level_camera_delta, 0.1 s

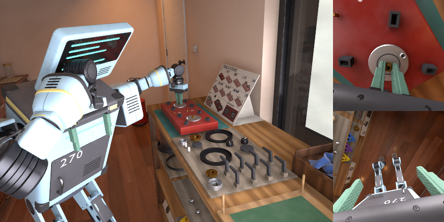R -251 329 724, 0 100 0, -60 0 -80, 110. L 44 506 1576, 0 100 0, -79 0 61, 14. Base. Camera 1479, -3 33 94, 100 8 0

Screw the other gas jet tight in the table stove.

R500500500 L500500500500508500496 B500500500
